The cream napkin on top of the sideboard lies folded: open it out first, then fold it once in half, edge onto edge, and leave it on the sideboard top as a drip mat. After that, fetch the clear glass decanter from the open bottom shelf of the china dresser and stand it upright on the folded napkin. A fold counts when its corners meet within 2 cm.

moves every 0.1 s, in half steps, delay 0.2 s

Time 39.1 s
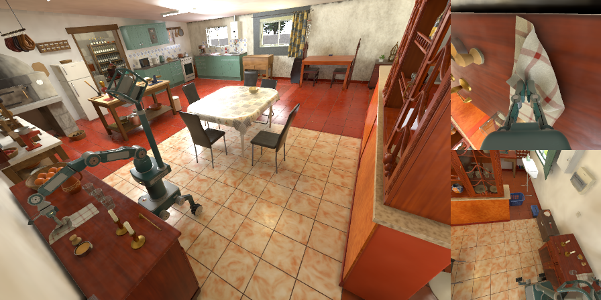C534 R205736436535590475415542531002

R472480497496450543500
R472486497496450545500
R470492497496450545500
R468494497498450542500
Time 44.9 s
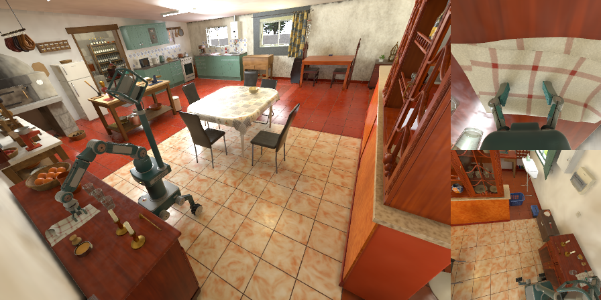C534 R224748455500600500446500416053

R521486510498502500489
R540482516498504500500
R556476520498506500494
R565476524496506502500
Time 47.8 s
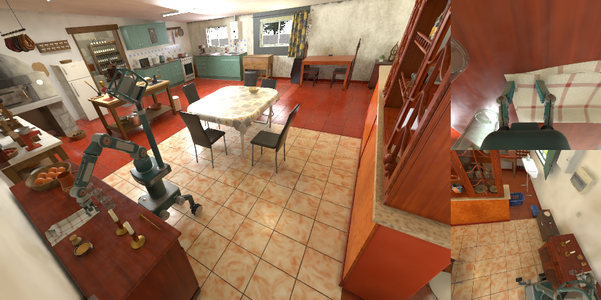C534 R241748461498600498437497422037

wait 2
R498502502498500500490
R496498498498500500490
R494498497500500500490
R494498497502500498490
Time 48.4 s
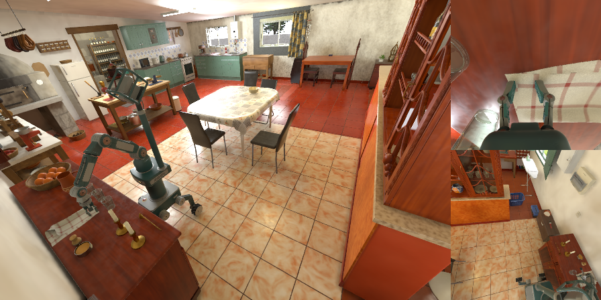C534 R241747461498600497437497422029

R496498498511500491490
R496496498522500482500
R496494498528500477500
R496494496530500477500
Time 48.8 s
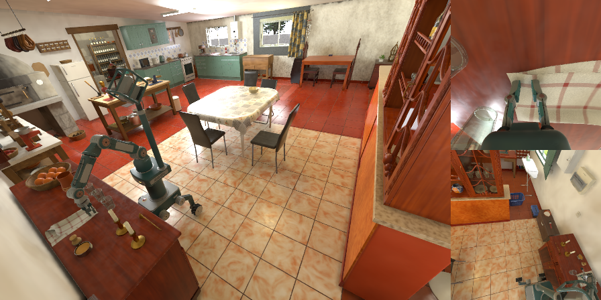C534 R240747460505600506438508422017

R496496496532500477500
R496496496530500477497
R496498496528500477500
R496498496524500479486
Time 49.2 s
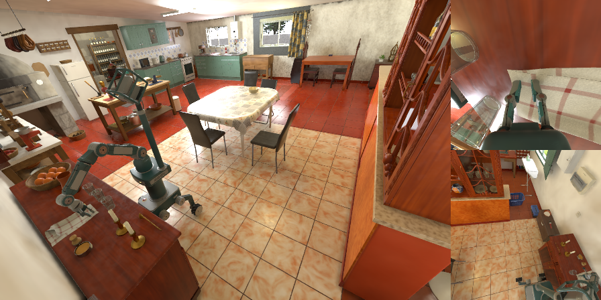C534 R239746458522594527441535427014

R493502495518500484500
R491502493515500488500
R494500497
R498498500
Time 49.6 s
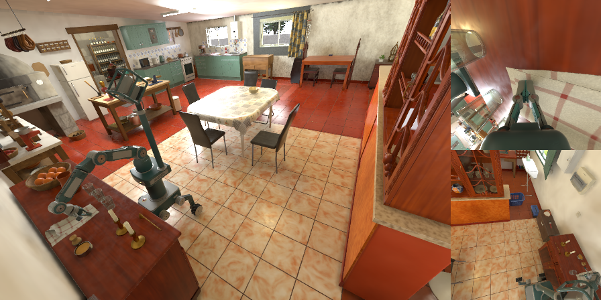C534 R238747457533585540446552434000

R498486500
R498474500
R498468500
R498470498
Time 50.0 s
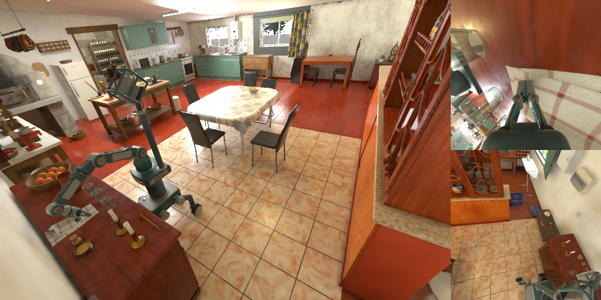C534 R237745456533585541447553434000

R498480500
hold
hold
hold
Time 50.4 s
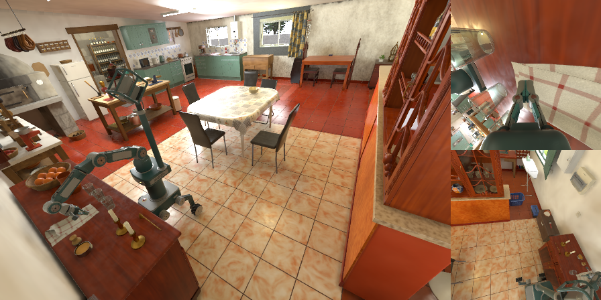C534 R237741456533585541447553434000

R503500506489498509510
R507504511476498519524
R512504517463498528500
R512508521453498535527
R514508523453498535500
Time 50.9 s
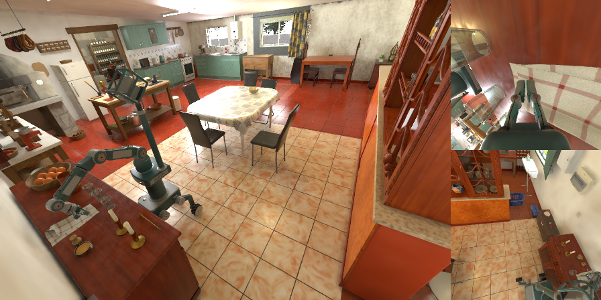C534 R238742457525592531443540428017

R514510519457500533505
R509512513470500521500
R505514510487498509500
R501514506
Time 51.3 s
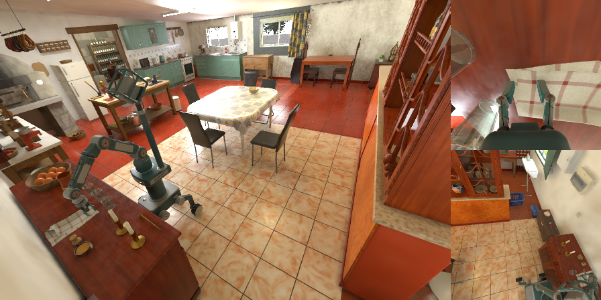C534 R241745461500600501439501421037

R500510504498500500493
R498502500
R496502498500500500487
R494502497
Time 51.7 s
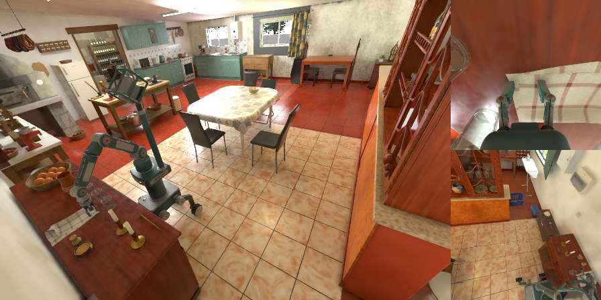C534 R242747461498600497439497421032

R493502495500500500496
hold
hold
hold
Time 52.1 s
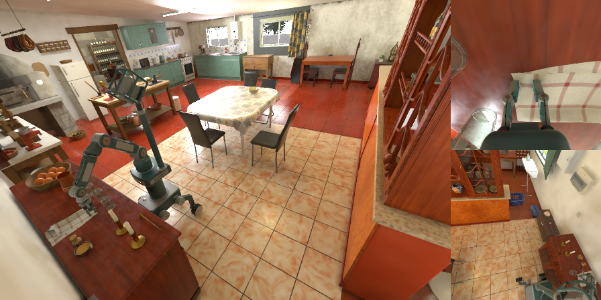C534 R241747460498600498439497421021

R498494502
R498488502
R498482502
R498480500498502500504
